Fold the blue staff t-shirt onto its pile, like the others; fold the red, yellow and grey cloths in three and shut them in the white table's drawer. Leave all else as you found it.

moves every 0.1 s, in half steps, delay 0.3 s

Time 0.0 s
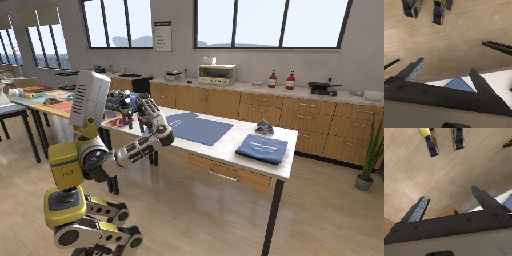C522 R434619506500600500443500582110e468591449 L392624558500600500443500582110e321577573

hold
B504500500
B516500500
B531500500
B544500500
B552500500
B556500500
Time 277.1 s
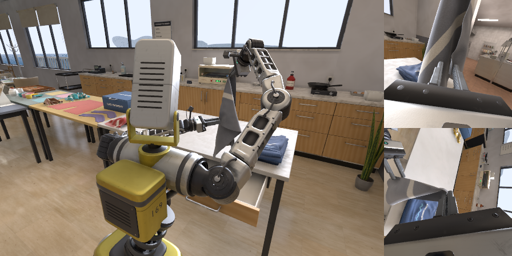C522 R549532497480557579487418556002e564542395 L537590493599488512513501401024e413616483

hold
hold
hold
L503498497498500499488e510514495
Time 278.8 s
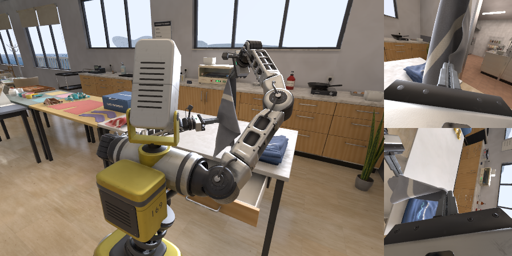C522 R549533497484558580489418557002e565542394 L535589493598493518518510402002e413617482

R503514491498512499500 L476492513517488517500
R503514491498510499500 L476490513518488515500
R505512491498510499500 L476490513520488516500
R505514491498512499500 L479490512519488517500
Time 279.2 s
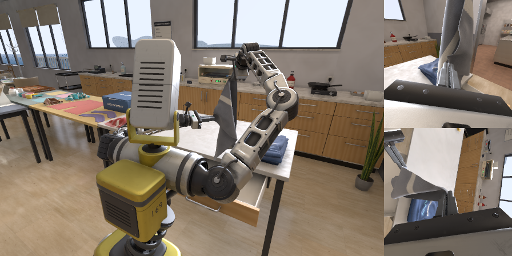C522 R550536494491559580494419559002e567541390 L529587496596503526525525406002e408611484

R503516491498512499500 L479490512517488517500
R504514489497510501500 L479490512518488515500
R504514489497510501500 L481488510518488515500
R504516489498512499500 L483488511517488517500
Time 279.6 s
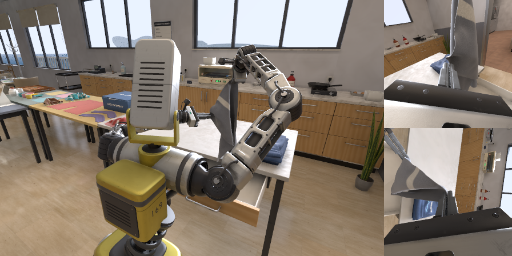C522 R551539492498560580499420560002e568540387 L524585499593510536529542414002e405605485

R503514491500512500500 L484488509517488517500
R503514491500510500500 L484488509518488515500
R506516489498510499500 L487486508518488515500
R506516489496512501500 L487488506515490518500
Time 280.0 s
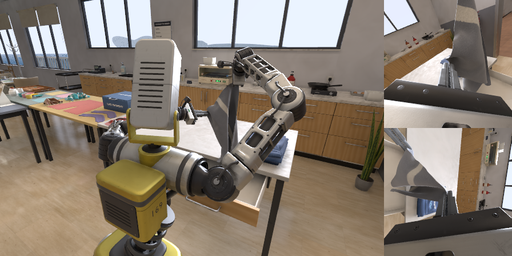C522 R552543490505561579504421561002e568539384 L520583501588515546530557424002e404600485

R504516489497512501500 L490488505512492521500
R504516489497512501500 L490488503507496524500
R504518489496512501500 L490488503503498527500
R504518489496510501500 L490490505501500528500
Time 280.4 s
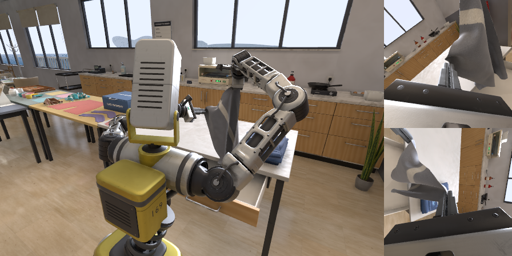C522 R553546488512562578510422561002e569538382 L517580503581520555528570434002e405595486

R504518489496510501500 L490490503501500528500
R506518489497512503500 L490486503501498526500
R504518489497512503500 L490486503501498526500
R504518489496512501500 L489486502501498528500
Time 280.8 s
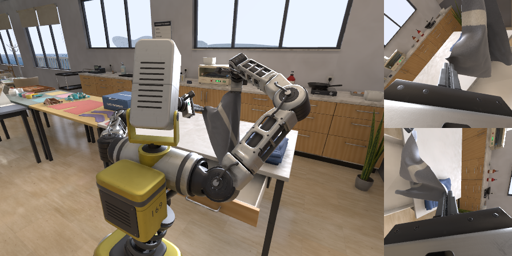C522 R554550485518564575515423562002e568537380 L514578504575534557514576436002e408587487

R506518489496512501500 L489484502501500528500
R505520487496512501500 L490484503501500526500
R505520487497512501500e494492492 L493484502501498526500
R507518487497512501500 L491482501503498527500
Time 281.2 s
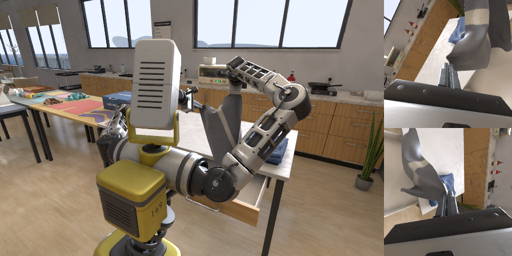C522 R555554483524566571522425563002e568536379 L512574504566548558499578437002e411579487

R505520487495510502500 L491482501503500527500
R504522489495510502500 L493482502501498528500
R506520489497512501500 L493482502501498528500
R506518489497512501500 L493482502502498524500
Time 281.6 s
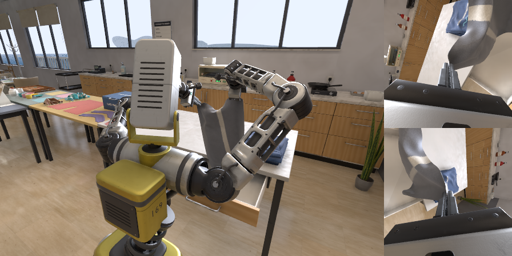C522 R556558480529568567528427562002e567535378 L510570505554559559483577439002e417571486

R504516489497508501500 L493482502502498520500
R503514492497506501500 L496488501500500517500
R502510494497506501500 L498492499502500513500
R501506496
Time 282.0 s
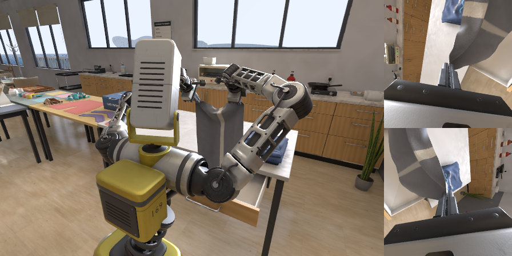C522 R557563477534570563534429561002e567535377 L508567505541568561469573439002e423564484

L500498500
hold
hold
hold
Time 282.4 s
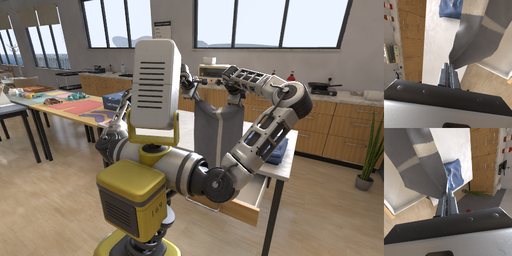C522 R558565476535571561536430561002e567535377 L508565505535571561464571439002e426561483

hold
hold
hold
hold
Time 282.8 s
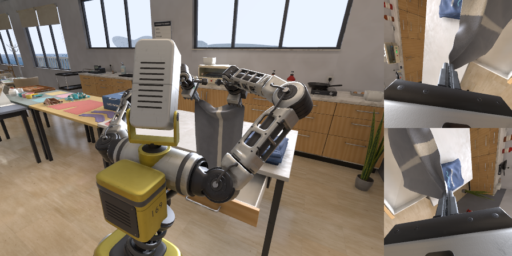C522 R558565476535571561536430561002e567535377 L508565505536571561464571439002e426561483

hold
hold
hold
hold
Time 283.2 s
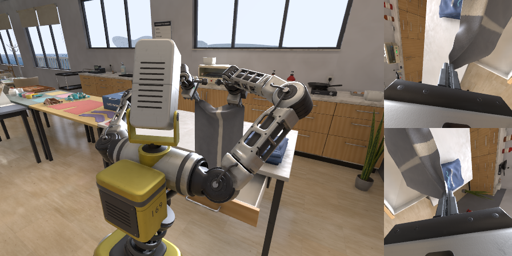C522 R558565476535571561536430561002e567535377 L508565505536571561464571439002e426561483

hold
hold
hold
hold
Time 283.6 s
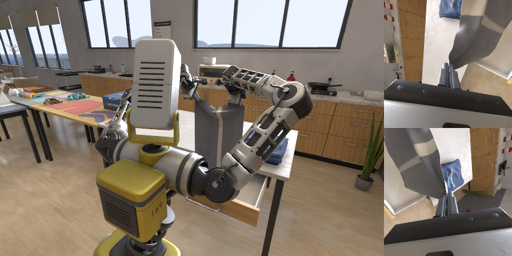C522 R558565476535571561536430561002e567535377 L508565505536571561464571439002e426561483

hold
hold
hold
hold
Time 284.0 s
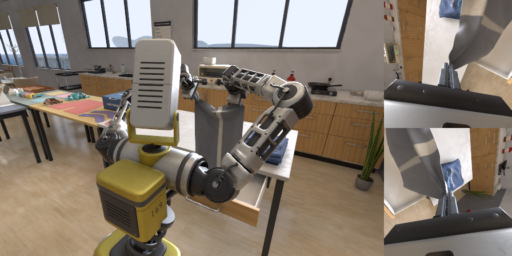C522 R558565476535571561536430561002e567535377 L508565505536571561464571439002e426561483

hold
hold
hold
hold
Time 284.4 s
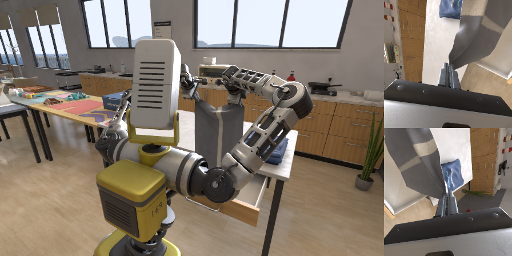C522 R558565476535571561536430561002e567535377 L508565505536571561464571439002e426561483

hold
hold
hold
hold
